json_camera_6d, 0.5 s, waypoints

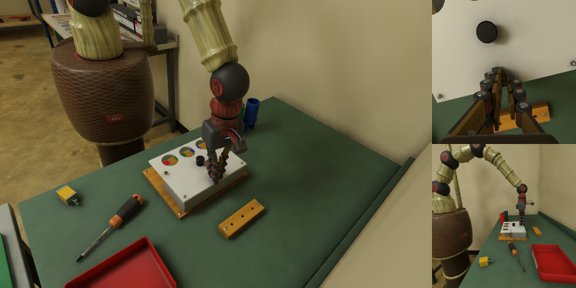R 2 83 673, -9 76 64, 88 -24 41, 8. Base. Camera 581, 9 -76 -64
{"arm": {"position": [0.002, 0.083, 0.673], "rotation": [-0.466, -0.606, 0.644, 0.880, -0.239, 0.411], "gripper": 0.008}, "base": [0.000, 0.000, 0.000]}

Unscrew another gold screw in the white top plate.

{"arm": {"position": [0.001, 0.083, 0.671], "rotation": [0.611, -0.469, 0.638, 0.786, 0.452, -0.421], "gripper": 0.014}, "base": [0.000, 0.000, 0.000]}
